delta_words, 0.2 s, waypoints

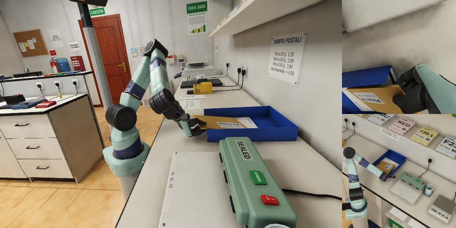R 113 318 634, 85 21 48, -21 98 -5, 0, tips 14 37 124, 25 52 125, 3 52 126, -11 52 120, -27 50 108. Camera 372, -4 36 93, 100 10 0

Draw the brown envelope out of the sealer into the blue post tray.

R right 90 up 10 away 20 tipnear 10 cw 11 tipright 1t505532484i494483491m501491496r500496498l499500500
